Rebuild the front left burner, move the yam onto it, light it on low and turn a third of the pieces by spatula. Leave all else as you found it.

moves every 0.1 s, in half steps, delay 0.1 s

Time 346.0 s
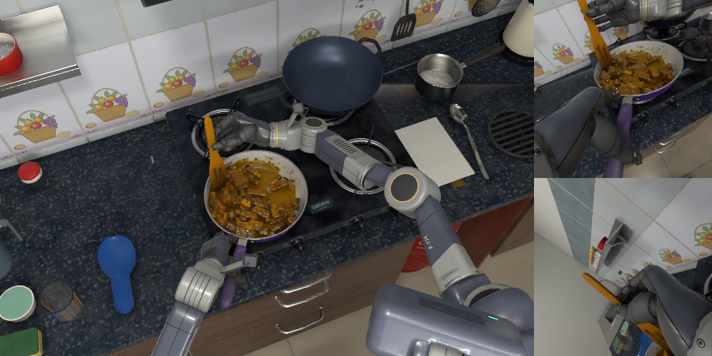C558 R467757435425490435435496576000t514538624i520553626m504552626r488550621l473549609e572745393 L479791376536593510527500404093t515507624i523399625m506399625r490460566l479461559e431779285

R518512500488498487500
R518512500489496489500r501493497
R516508500490496487500m501494497r501493496
R514504498490498487500
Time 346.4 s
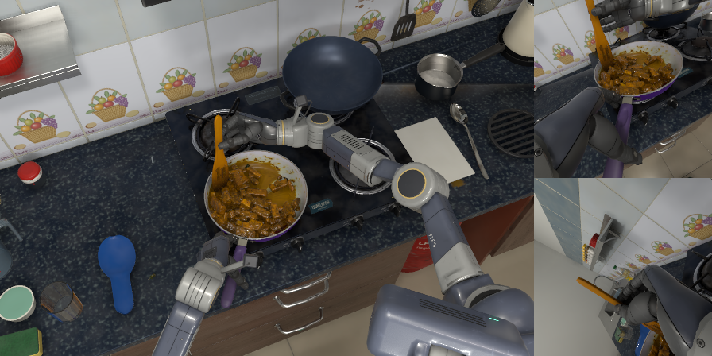C558 R471757436425489434434508574000t514536625i518551624m503552626r488552622l472551609e575741394 L480791376536593510527500404093t515507624i523399625m506399625r490460566l479461559e431779285

R514496498489498489500
R516488498489498489500
R518480498491498491500t503530487
R521480493493500493500
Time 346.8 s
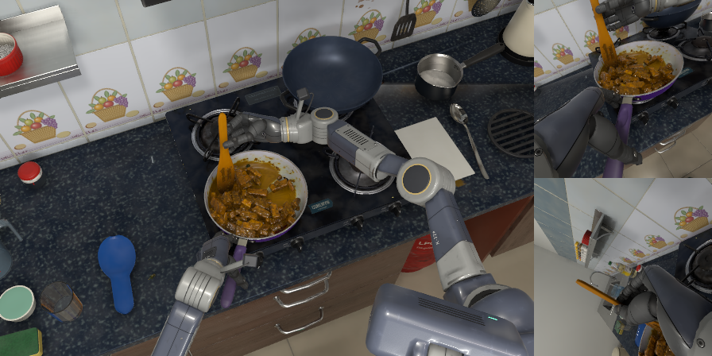C558 R473757437425490434434519573000t513536625i518550624m503552626r488552622l473550609e577737394 L479791376536593510527500404093t515507624i524399625m506399625r490460566l479461559e431779285

R529484488
R529488488
R505498495
R476510505i502486494l498500500
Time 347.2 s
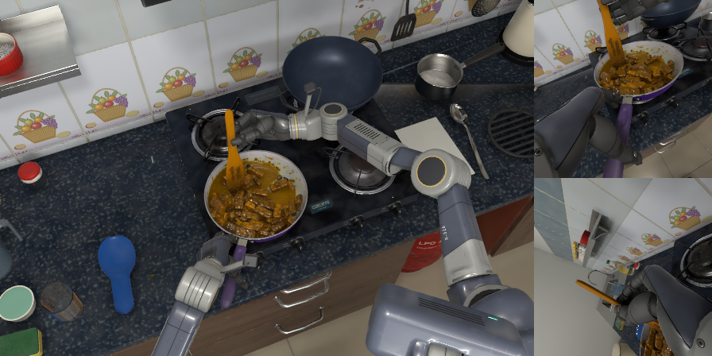C558 R478754436425491435435523572000t513536625i518550624m503552626r488552622l473550609e584731394 L480791376536593510527500404093t515507624i523399625m506399625r490460566l479461559e431779285

R461524511i502484492r500496498l500499500
R461530511
R478526505
R498520498
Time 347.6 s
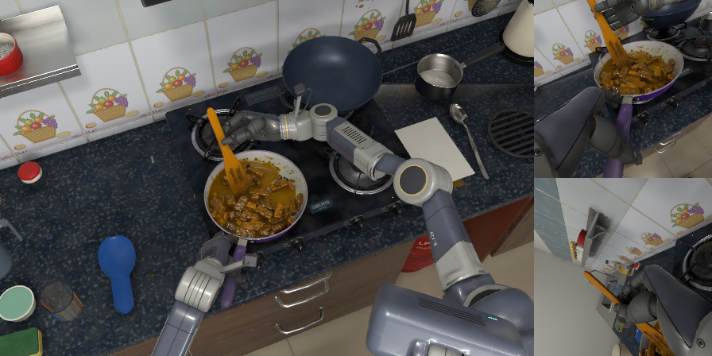C558 R471758438425490434434523572000t516538624i519554625m503551626r488548620l472549609e574739393 L479791376536593510527500404093t515507624i523399625m506399625r490460566l479461559e431779285

R515512494t498526487i499482492r500499500
R527508488
R532496486500500500500t495526487i497484493
R532486486t492529486i493493497m501497498r500501501
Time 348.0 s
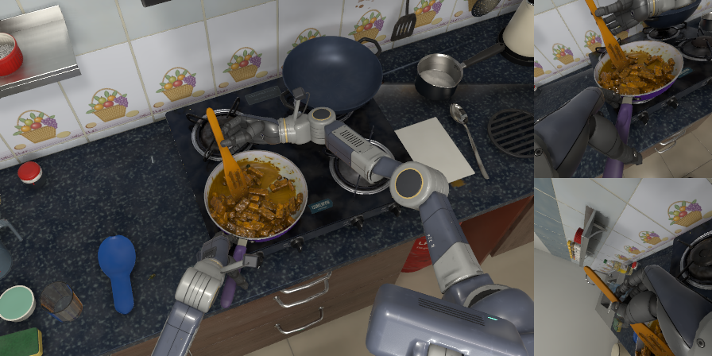C558 R472761438425490435434523572000t522537624i528553625m503549625r488546619l473549609e575739394 L480791376536593510527500404093t515507624i524399625m506399625r490460566l479461559e431779285

R530480486t492528487i493491497r500499500
R528476486t494526488i496486494m501494497r501496498
R530474486i497483493m501491496r501494497
R532476486
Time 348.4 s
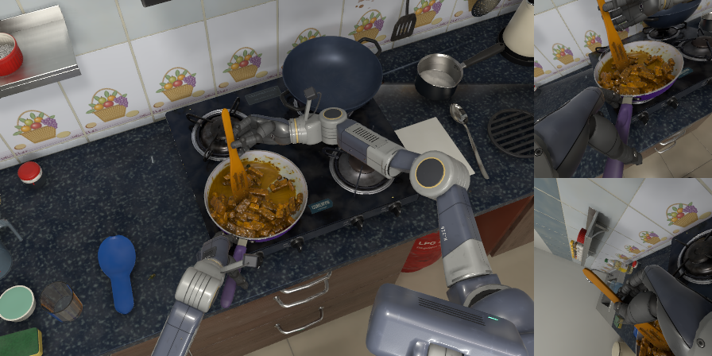C558 R478757435425491435435523572000t517540624i522555626m503553626r487551622l473549609e584732395 L479791376536593510527500404093t515507624i524399625m506399625r490460566l479461559e431779285

R534482483t497525489r502492496
R532484484
R519476493
R504462501
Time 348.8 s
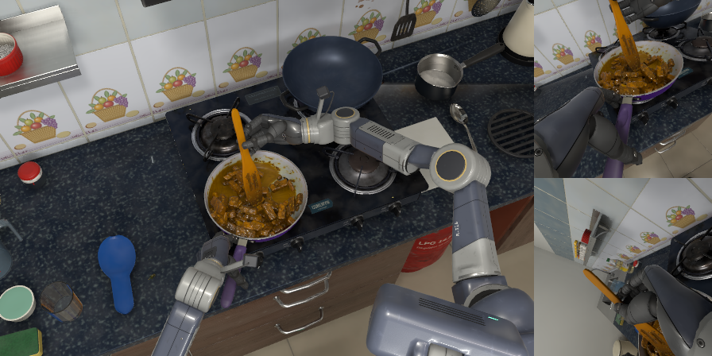C558 R485753432425491435435523572000t516538624i521554626m503551626r488549621l473549609e592726394 L480791376536593510527500404093t515507624i523399625m506399625r490460566l479461559e431779285

R496448502t497526488m501493496r500496498
R496438501502502502500
R503444496511510509500
R513458490518518514500
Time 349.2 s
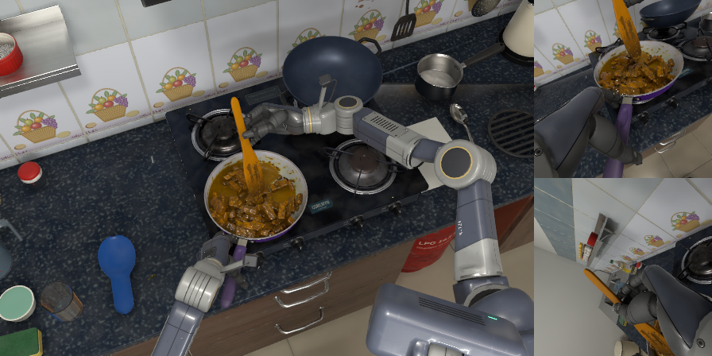C558 R485743433425491435435523572000t516538624i521554626m503551626r488549621l473549609e592721393 L479791376536593510527500404093t515507624i523399625m506399625r490460566l479461559e431779285

R515476488518520514500t496526488r501495497
R513486490513516510500
R507494493507508505500
hold
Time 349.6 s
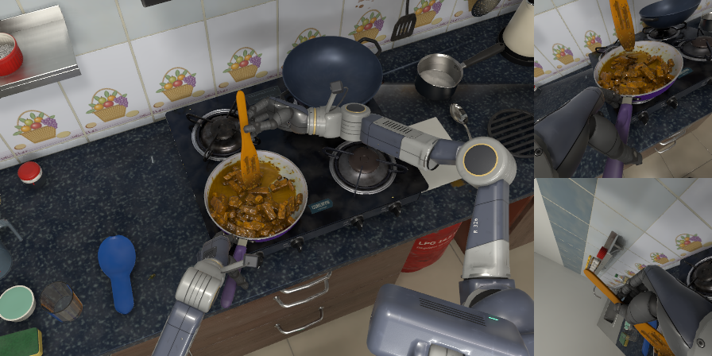C558 R487737432418491444443508582000t516538624i521554626m503551626r488548620l473549609e601718392 L480791376536593510527500404093t515507624i523399625m506399625r490460566l479461559e431779285

hold
hold
hold
hold
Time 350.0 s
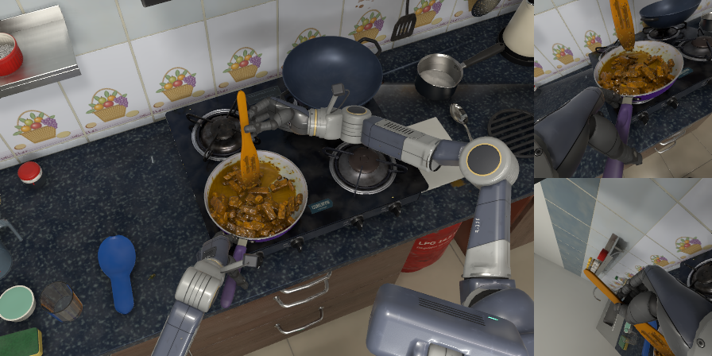C558 R487737432417491445444507583000t516538624i521554626m503551626r488548620l473549609e602719392 L480791376536593510527500404093t515507624i523399625m506399625r490460566l479461559e431779285

hold
hold
hold
hold
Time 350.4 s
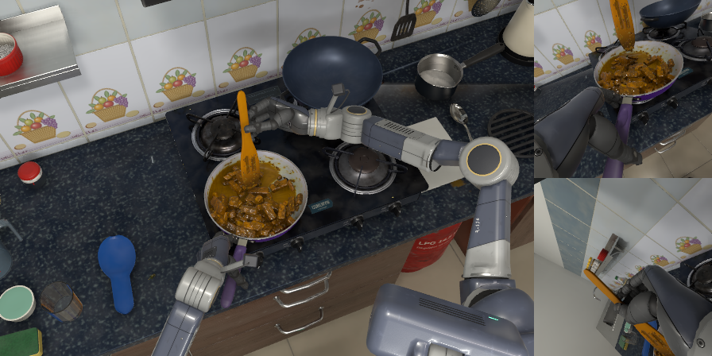C558 R487737432417491445444507583000t516538624i521554626m503551626r488548620l473549609e602719392 L480791376536593510527500404093t515507624i523399625m506399625r490460566l479461559e431779285

hold
L502498498
R502496498502502500500t495526488m501494497 L499488496500494500500
R502494498504504499500 L497472492500490500500
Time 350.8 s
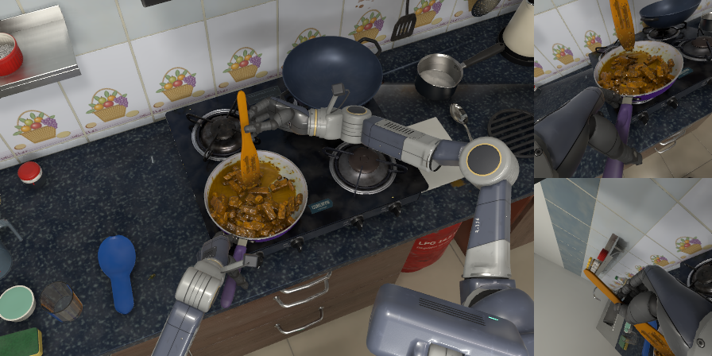C558 R487737432417491445444507583000t516538624i521554626m503551626r488548620l473549609e602719392 L480791376536593510527500404093t515507624i523399625m506399625r490460566l479461559e431779285

R501492496504504499500 L497442494500492500500
R501492496504504499500 L496416501501496496500e481448527
R500492498504504499500 L488418514504498483500
R500494498504504499500 L481436523508496471500
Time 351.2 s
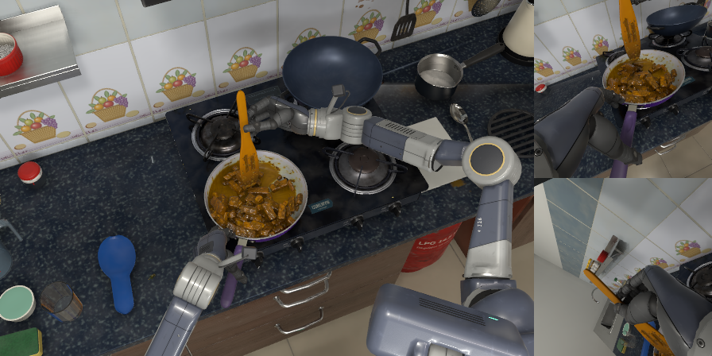C558 R486736431416493447446505584000t516538624i521554626m504551626r488549620l473549609e603717391 L478779376537592512533500406093t515507624i524399625m506399625r490460566l479461559e428772289

R499494496504504498500 L479456527510494466500
R499490496506504497500 L477466527510494466500
R499488496508504499500 L480472529511494464500
R499488496506506499500 L482472529511494464500
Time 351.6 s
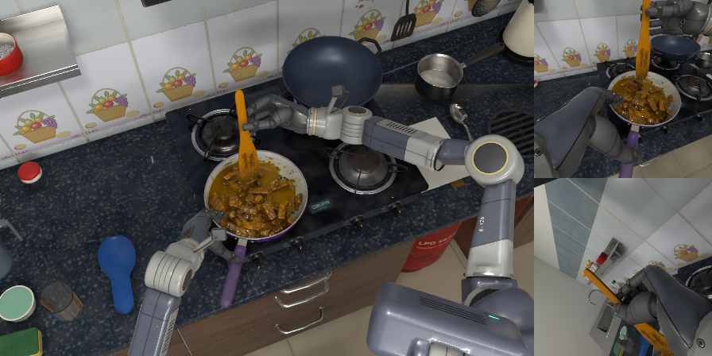C558 R486735431414496449449502586000t516538624i521554626m504551626r488549620l473549609e603716391 L475768382556580520536498407093t515507624i524399625m506399625r490460566l479461559e430774289

R499490496506506497500e506504501 L484472530512494466500e513524506
R499490496506506497500e508508501 L482472531510494466500e511520509
R500492498506506497500t494525488r501494497e504508501 L484474534510494464500e514522514
R500492498e502506502 L489476538511494464500
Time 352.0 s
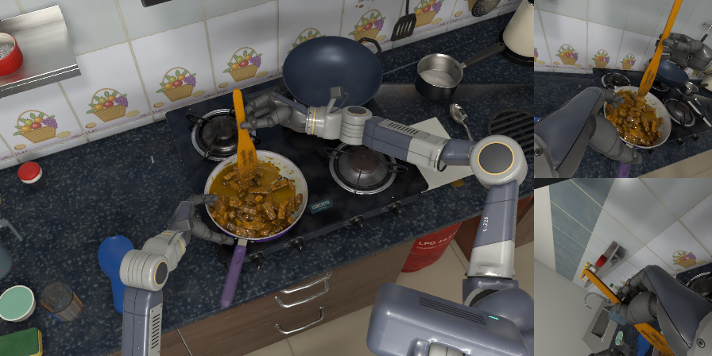C558 R485733431412500453453499588000t516538624i521554626m504551626r488549620l473549609e605716391 L471761389574561528539495408093t515507624i524399625m506399625r490460566l479461559e432780290

R499492496504502499500e500504502 L492478543512494466500
R499494496504504499500 L496478549510494466500
R499492496504504499500 L501480556510494466500
R500492498504504499500 L506482564510492466500
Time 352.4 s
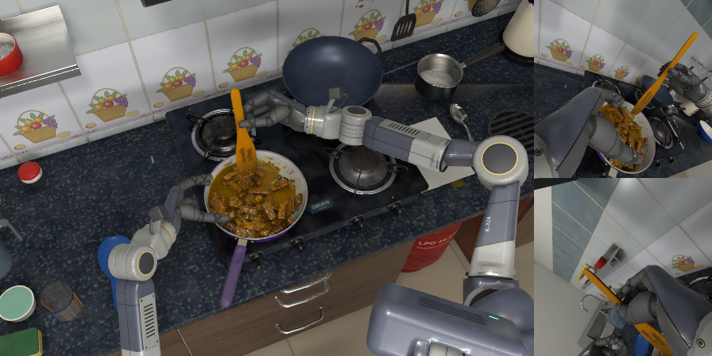C558 R484731431411502455455497589000t515538624i521554626m504551626r488548620l473549609e607717391 L469755399586537535541492409093t515507624i524399625m506399625r490460566l479461559e436784295

L513482571511492464500
L516486577510494466500
L515490567508494471500
L512492549507496477500e518502532
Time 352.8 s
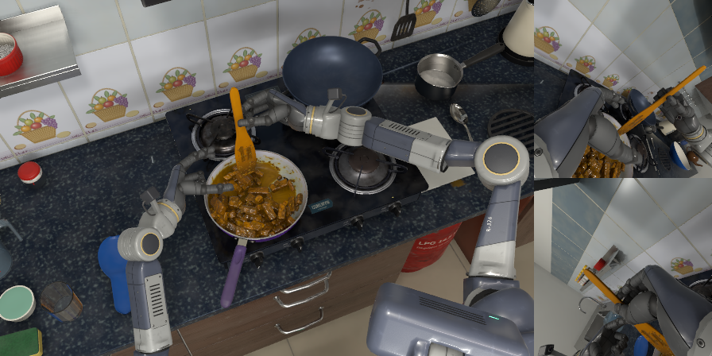C558 R484731431410503457457495590000t515538624i521554626m504551626r488548620l473549609e607717391 L471751415591511541542488410093t515507624i524399625m506399625r490460566l479461559e442788306

Re498506502 L507494525504496487500
hold
hold
hold
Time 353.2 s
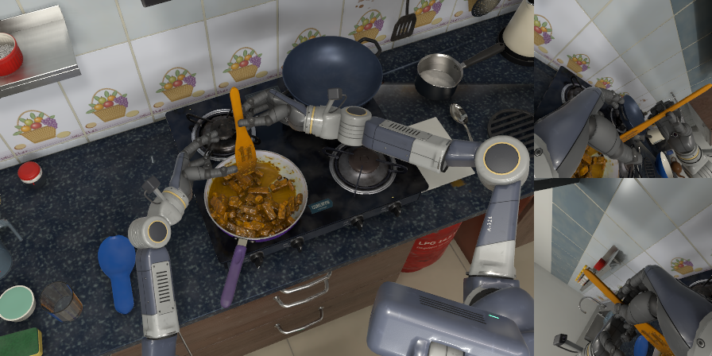C558 R484731431410503457457495590000t515538624i521554626m504551626r488548620l473549609e607717391 L472750423590500543543486411093t515507624i524399625m506399625r490460566l479461559e444788310

L510496503t500494500i500505500m500504500
L521494507t500487500i500513500m500512500
L529494508t500487500i500513500m500512500
Rr501493496 L529496508502500498500t500488500i500512500m500512500
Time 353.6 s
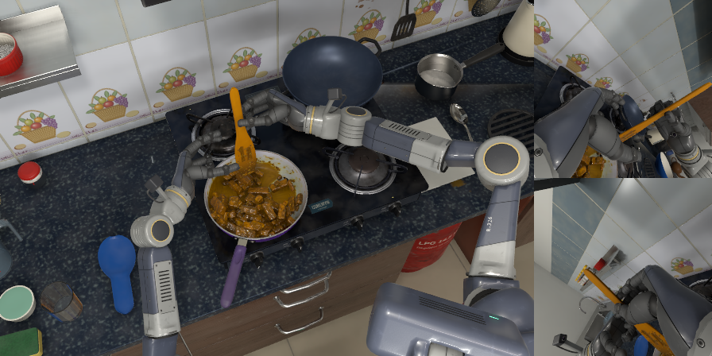C558 R484731431410503457457495590000t515538624i521554626m504551626r488548620l473549609e607717391 L474749424590500543543486411081t515501624i523405625m506404625r490460566l479461559e444788311

L527498509t500487500i500513500m500512500
L523498507t500487500i500512500m500512500
L519496506t500489500i500512500m500512500
L514498502t500491500i500505500m500507500
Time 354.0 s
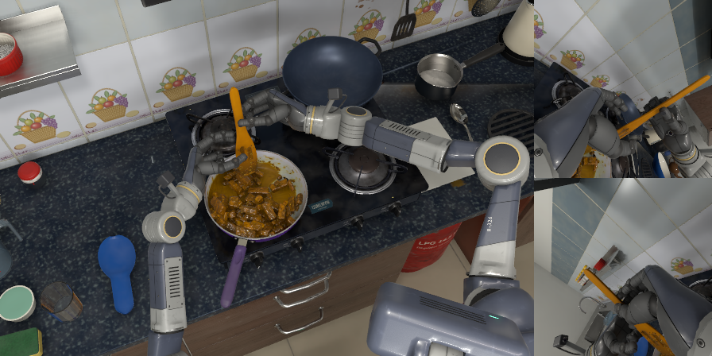C558 R484731431410503457457495590000t515538624i521554626m504551626r488548620l473549609e607717391 L480749426590499543543486411049t515485624i523422625m506420625r490460566l479461559e446788313

L508498499t500498500i500505500m500505500
L504498498t500498500m500504500
L502498498m500502500
Lt501491498i500505499m500505498r500500498l500499499
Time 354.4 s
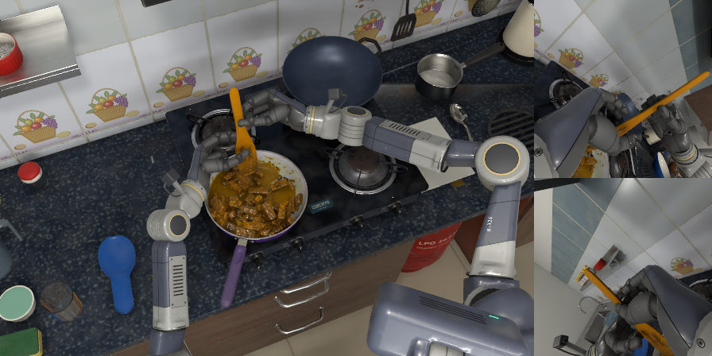C558 R484731431410503457457495590000t515538624i521554626m504551626r488548620l473549609e607717391 L482748427590499543543486411034t515478624i523430625m506429625r490460566l479461559e446788314

Lt500496500i500504500m500505500r499500500l500499500
Lt500497500i500504500r500500501
Lt500499501i500503501m501503501r500500501l500500501
Lt500497500i500504500m501505500
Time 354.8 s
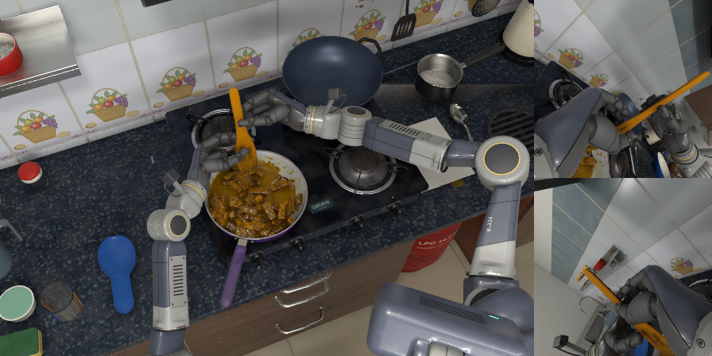C558 R484731431410503457457495590000t515538624i521554626m504551626r488548620l473549609e607717391 L482748427590499543543486411024t515473624i523434625m506434625r490460566l479460559e446788314

Lt500496500i500505500m500505500
Lt500496500i500506500m500505500
Lt500496500i500505500m500505500
Lt500496500i500505500m500505500
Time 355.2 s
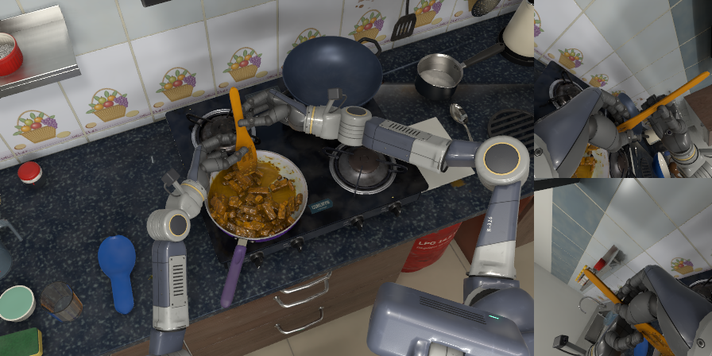C558 R484731431410503457457495590000t515538624i521554626m504551626r488548620l473549609e607717391 L482748427590499543543486411015t515470624i524439626m506439625r490460566l479461560e446788314

Lt500496500i500506500m500505500
Lt500496500i500506500m500505500
Lt500496500i500506500m500505500
Lt499496500i500501499m500504500
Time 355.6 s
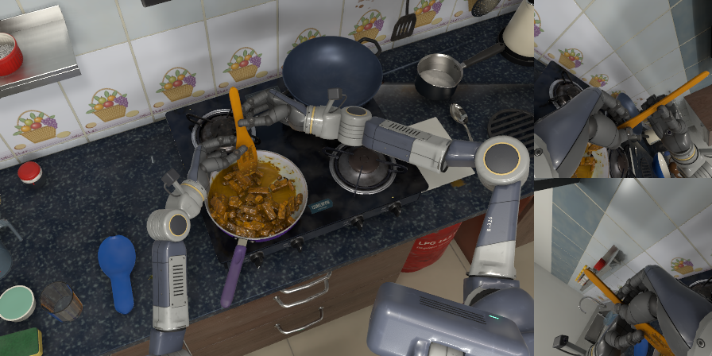C558 R484731431410503457457495590000t515538624i521554626m504551626r488548620l473549609e607717391 L482748427590499543543486411004t516465624i524446626m507445625r490460566l479461560e446788314

Lt500494498i499505498m500503498
Lt501486495i498508496m499505496r500500497l500500498
Lt502478491i497510495m499508495
Li497509495r500500497l501500497
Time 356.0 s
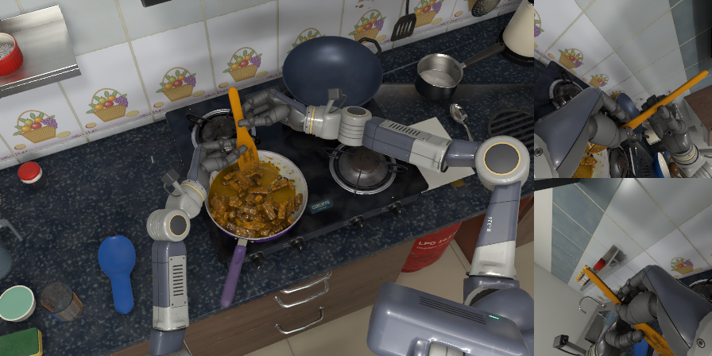C558 R484731431410503457457496590000t515538624i521554626m504551626r488547619l473549609e607717391 L481748427590499543543486411001t515465625i524449626m506449625r490460566l479461559e446788314

Lm499506497r500500497
Li498510495r500500497l501499498
Lr500500497l501500498
Lm500507496r500500497l500500498
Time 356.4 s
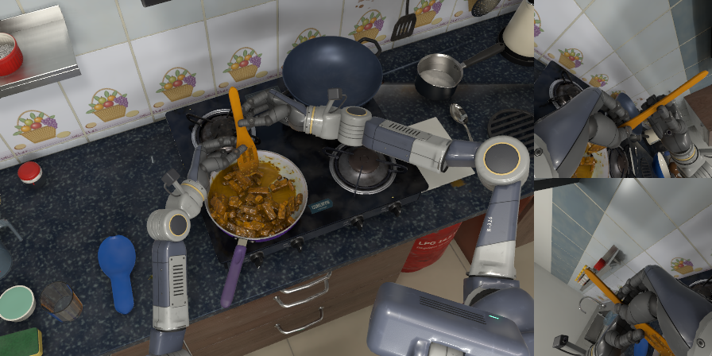C558 R484731431410503457457496590000t515538624i521554626m504551626r488547619l473549609e607717391 L482748427590499543543486411000t515463624i523448626m506448624r490460561l479460556e446788314

hold
Rt496519492i499487495m500496498r501495497 Lr500499497l500500498
Rt498507498i500496499m500499500r500498499
Rt500499500i500501500m500501500r500501500l500501500 Ll500499498
Rt500498500i500502500m500502500r500502500l500502500
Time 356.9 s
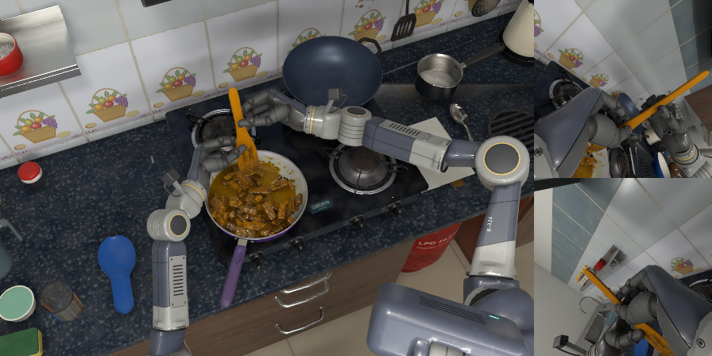C558 R484731431410503457457495590001t515537625i521555626m503551626r488547619l473549609e607717391 L482748427590499543543486411000t515463624i524448626m507448624r490459557l479460553e446788314

Rt500498500i500503500m500504500r500504500l500504500 Lm499507497r499499499
Rt499497500i500504500m500505500r500505500l499505500
Rt499489499i500511499m500512499r500514501l498517501 Lr500499499l500499499
Rt500482499i500517499m501517499r500523502l499522501
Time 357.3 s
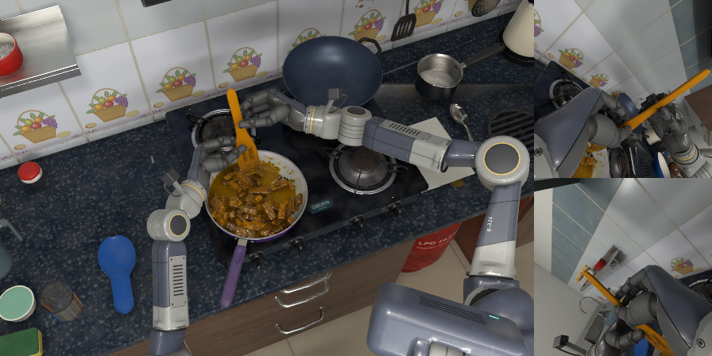C558 R484731431410503457457495590009t515533625i521558626m503556626r488552619l473554609e607717391 L482749427590499543543486411000t515463624i524448626m506448625r490458557l478459552e446788314

Rt500481500i500520500m501518500r500526502l500525500
Rt500488500m500516500l501514500
Rm500510500l501509499
hold
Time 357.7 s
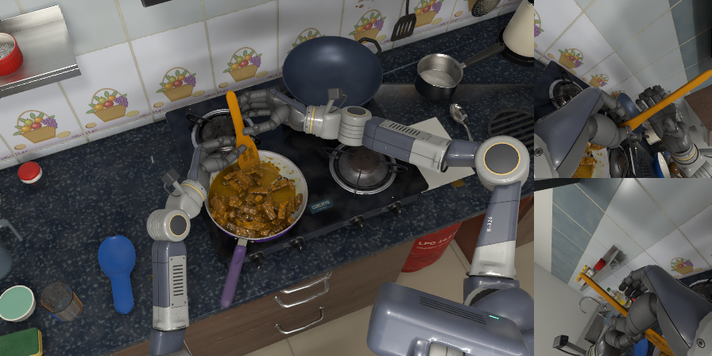C558 R484731431410503457457495590049t515514624i521579626m504577625r488579622l472580610e607717391 L482748427590499543543486411000t515463624i524448626m506448625r490458556l478458551e446788314

hold
Rl500501500
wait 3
Re501516506
Re507530509
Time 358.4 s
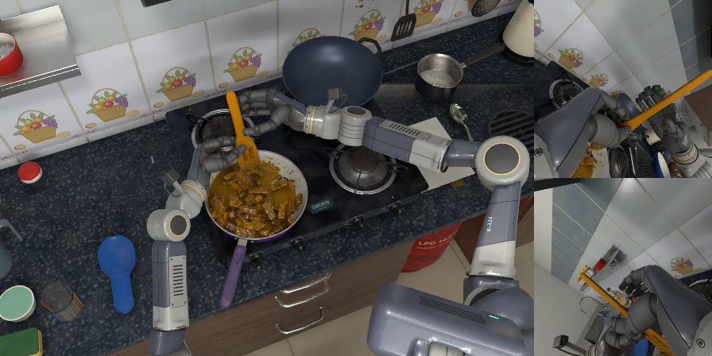C558 R484731431410503457457495590052t515513624i521580626m504580625r488580622l473583609e607717391 L482748427590499543543486411000t515463624i524448626m506448625r490458556l478458551e446788314

Re507538511
Re505534509
Re503532508
Re501534508
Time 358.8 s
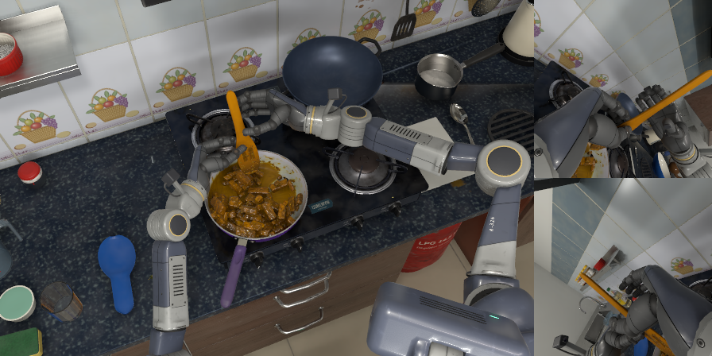C558 R484731431410503457457495590052t515513624i521580626m504580625r488580622l473583609e609724393 L482748427590499543543486411000t515463624i524448626m506448625r490458556l478458551e446788314

R504498498e503528506
R517498504
R532498510
R548498516
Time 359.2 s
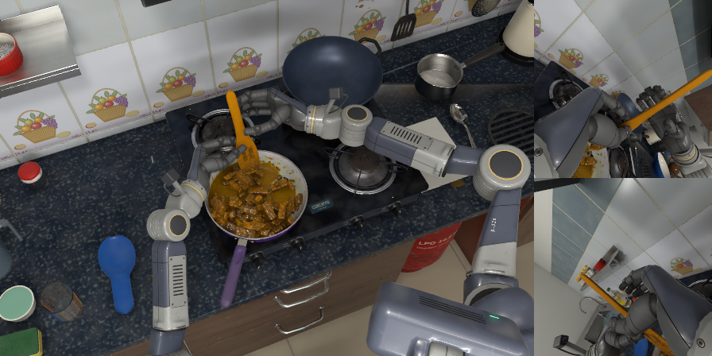C558 R485731432410503457457496590052t515513624i521580626m504580625r488580622l473583609e611729393 L481748427590499543543486411000t515463624i524448626m506448625r490458556l478458551e446788314

R563498516 L499498496500500502500t503481492i497511495m499508496r499499500
R571500503 L483498490501500510500
R575502484 L461496481500498518500
R574502466 L442494473501494526500e471478480
